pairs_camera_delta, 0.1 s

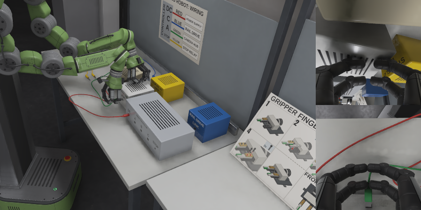R -245 -15 1518, -27 87 43, -55 -50 67, 0, tips 18 -8 130, 18 5 130, -18 8 130, -18 -9 130. L -83 -115 1582, 33 92 22, 68 -40 61, 13, tips 18 16 126, 18 -13 125, -18 -11 128, -18 11 128. Base. Camera 1726, 7 -82 -57

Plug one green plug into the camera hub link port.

R: position x=+2 y=+0 z=+2 rotation rx=+0.0 ry=-0.2 rz=+0.4 grip=+1 thumb thumb_x=+0 thumb_y=+2 thumb_z=+0 index index_x=+0 index_y=-2 index_z=-1 middle middle_x=+0 middle_y=-3 middle_z=-2 ring ring_x=+0 ring_y=+3 ring_z=-1 | L: position x=-5 y=+14 z=+12 rotation rx=-0.6 ry=-0.5 rz=+0.6 grip=+2 thumb thumb_x=+0 thumb_y=+0 thumb_z=+4 index index_x=+0 index_y=-2 index_z=+5 middle middle_x=+0 middle_y=-3 middle_z=+1 ring ring_x=+0 ring_y=+4 ring_z=+2
